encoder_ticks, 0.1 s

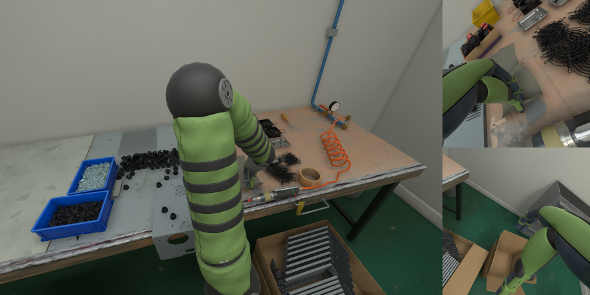R joints -77 27 -47 88 -20 53 40, 561 42 1075, 0 0 -100, 100 0 0, 118, tips 15 -28 141, 23 110 144, 6 110 144. L joints 21 -7 -27 136 -81 34 106, 270 606 780, 0 -11 -99, 0 -99 11, 0, tips 15 -34 146, 24 -47 144, 6 -48 144. Torso joints 286. Camera -5 86 1414, 21 77 -60, 96 -27 0
1172,2360,1517,3051,1816,2649,2505,118,15,-28,141,23,110,144,6,110,144,2291,1968,1738,3598,1128,2432,3250,0,15,-34,146,24,-47,144,6,-48,144,286

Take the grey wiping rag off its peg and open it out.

1172,2360,1517,3051,1816,2649,2505,118,15,-28,141,23,110,144,6,110,144,2291,1968,1738,3598,1128,2432,3250,20,15,-22,146,23,-59,143,6,-59,143,286
